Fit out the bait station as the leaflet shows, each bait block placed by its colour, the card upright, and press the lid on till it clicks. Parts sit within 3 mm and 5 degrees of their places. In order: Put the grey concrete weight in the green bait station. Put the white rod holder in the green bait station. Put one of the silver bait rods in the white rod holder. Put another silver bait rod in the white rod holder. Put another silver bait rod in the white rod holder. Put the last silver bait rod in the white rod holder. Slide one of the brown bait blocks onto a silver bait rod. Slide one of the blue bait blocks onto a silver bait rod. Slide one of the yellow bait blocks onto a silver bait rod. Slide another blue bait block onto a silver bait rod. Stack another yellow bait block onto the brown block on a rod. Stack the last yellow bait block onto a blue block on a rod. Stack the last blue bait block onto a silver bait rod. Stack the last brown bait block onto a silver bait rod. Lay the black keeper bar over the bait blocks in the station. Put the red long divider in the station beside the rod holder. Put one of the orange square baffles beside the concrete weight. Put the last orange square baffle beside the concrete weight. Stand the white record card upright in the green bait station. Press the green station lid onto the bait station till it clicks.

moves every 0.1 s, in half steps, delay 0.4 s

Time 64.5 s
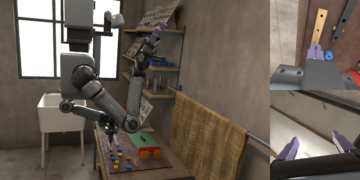C514 R532486502533414460536472589094e503616506 L467712627500600499595500530005e383635615

L509488604
L505490605
L503490609
L503490612
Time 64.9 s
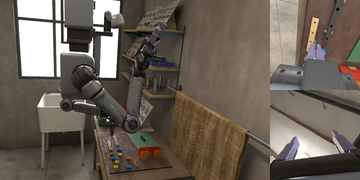C514 R532486502533414460536472589094e503616506 L469701640501600499595500530005e386637617

L502490610
L498488609
L493488610
L492492609
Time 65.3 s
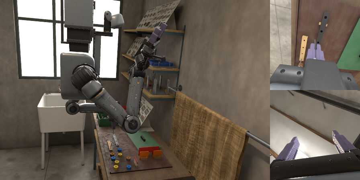C514 R532486502533414460536472589094e503616506 L470699664501600498595500530005e399641616

L491492607
L486490608
L483490608
L482490607
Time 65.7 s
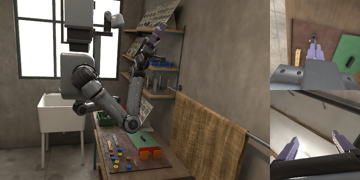C514 R532486502533414460536472589094e503616506 L470696688501600498595500530005e412643624

L479490607
L475490605
L472494602
L471506598
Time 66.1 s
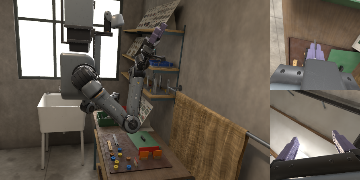C514 R532486502533414460536472589094e503616506 L467695712500600498595500530005e422642637

L474538584
L478566567
L486566538
L494552520
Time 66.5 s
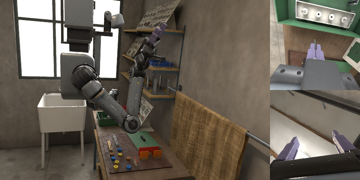C514 R532486502533414460536472589094e503616506 L461693735500600498595500530005e430637654

L497530508
hold
hold
hold
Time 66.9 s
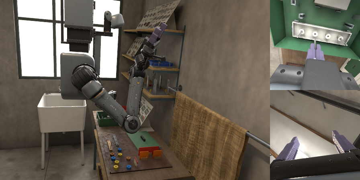C514 R532486502533414460536472589094e503616506 L457706748500600498595500530005e435631663

L497510500
L496520501
L497522500
L499522499
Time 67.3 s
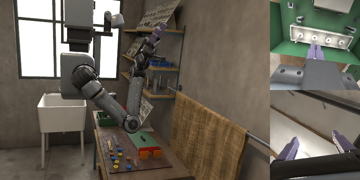C514 R532486502533414460536472589094e503616506 L457708748500600499595500530005e435631663

L500524497
L500526497
L500516497
hold
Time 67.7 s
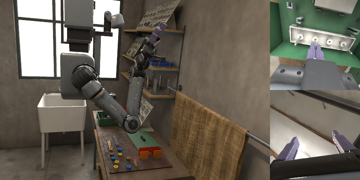C514 R532486502533414460536472589094e503616506 L456712749500600499595500530005e435631665

hold
L500506497500500500514
L500506497500500500512
hold
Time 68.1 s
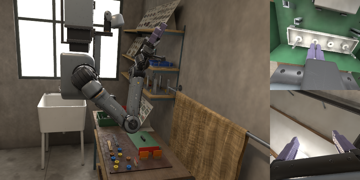C514 R532486502533414460536472589094e503616506 L456715749500600499595500530005e436630666

hold
hold
hold
hold
hold
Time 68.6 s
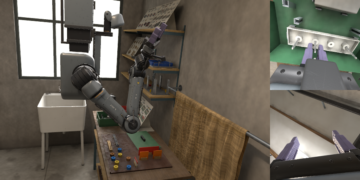C514 R532486502533414460536472589094e503616506 L456716748500600499595500530019e436630666

hold
hold
L500474500
L500448497500500500507
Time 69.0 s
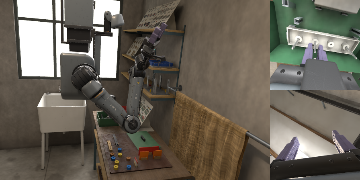C514 R532486502533414460536472589094e503616506 L456716748500600499595500530017e436630665

L509438478
L519438450
L527460417
L529486399
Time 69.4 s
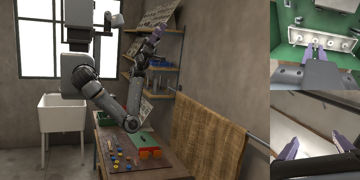C514 R532486502533414460536472589094e503616506 L456711748500600499595500530017e435631663

L529498393
L528500395
L525500395
L524500393
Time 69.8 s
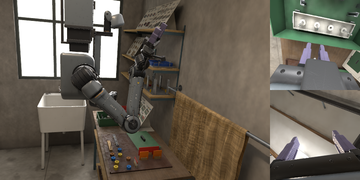C514 R532486502533414460536472589094e503616506 L462701732500600499595500530024e430639648

L519498392
L515496390
L514498389
L514498389
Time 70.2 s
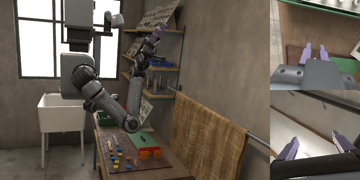C514 R532486502533414460536472589094e503616506 L467701709500600499595500530024e421643632

L514498392
L511498394
L508500394
L507504393
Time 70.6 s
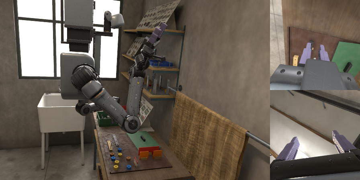C514 R532486502533414460536472589094e503616506 L470700684500600499595500530024e409643620

L504504393
L501502392
L497502394
L495504392
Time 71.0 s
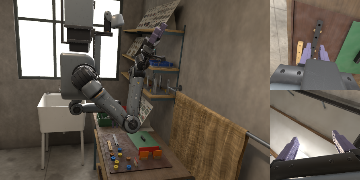C514 R532486502533414460536472589094e503616506 L472700660500600499595500530024e396640617

L494504394
L491504399
L490510422
L495516447
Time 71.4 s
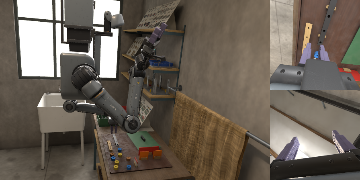C514 R532486502533414460536472589094e503616506 L472701636500600499595500530024e386637624

L500512473
hold
L503498500500500500500
hold
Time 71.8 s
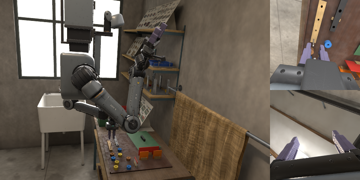C514 R532486502533414460536472589094e503616506 L469703619500600499595500530024e386636631

L501500501
L500502503
L501514501
L501526501
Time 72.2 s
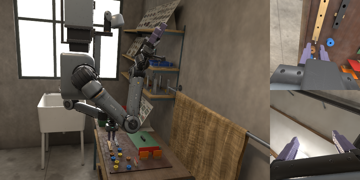C514 R532486502533414460536472589094e503616506 L470704617500600499595500530024e386637631

L501538499
L501546501
L501540501
L500528500
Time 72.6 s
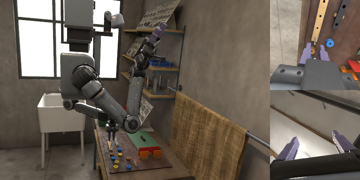C514 R532486502533414460536472589094e503616506 L470707618500600499595500530024e386637626

L501514501
hold
hold
L500498500500500500476
